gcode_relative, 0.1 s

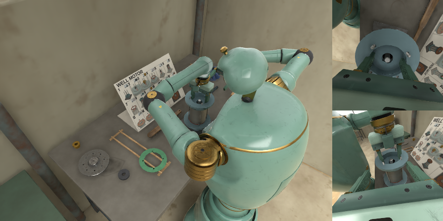R 352 -235 257, 1 95 -31, 100 -1 0, 100. L 366 -120 204, 0 0 -100, 99 10 0, 69. Base. Camera -113 577 952, 51 -49 -70, -70 -71 -1

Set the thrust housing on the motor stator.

T2 G91 G1 X0.0 Y-0.2 Z-0.9 A0.0 B0.0 C0.0 S81.6
